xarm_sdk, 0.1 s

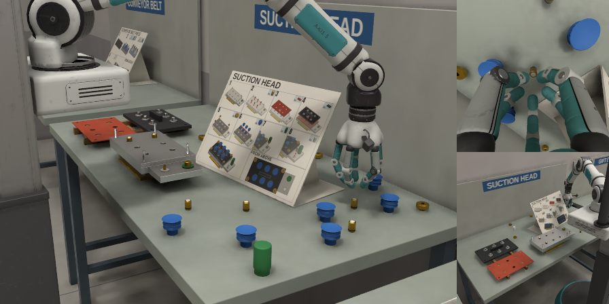R 621 -352 75, 1 1 -100, 1 100 1, 30, tips 0 -22 146, 22 -7 147, 14 18 146, -14 19 146, -21 -7 146. Base. Camera -260 -1168 526, 51 80 -31, 84 -54 0
arm.set_servo_cartesian([621.3, -352.3, 74.8, 179.5, 0.3, 179.5])
arm.set_gripper_position(159)
arm.move_thumb(0.0, -22.3, 146.1)
arm.move_index(22.1, -7.3, 146.5)
arm.move_middle(13.5, 18.4, 146.4)
arm.move_ring(-13.7, 18.6, 146.2)
arm.move_little(-21.3, -6.8, 146.1)
base.move(0.0, 0.0, 0.0)

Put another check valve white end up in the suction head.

arm.set_servo_cartesian([621.2, -352.4, 66.7, 179.9, 0.0, 179.5])
arm.set_gripper_position(158)
arm.move_thumb(0.0, -22.4, 146.1)
arm.move_index(22.2, -7.4, 146.5)
arm.move_middle(13.4, 18.3, 146.5)
arm.move_ring(-13.7, 18.7, 146.1)
arm.move_little(-21.1, -7.0, 146.3)
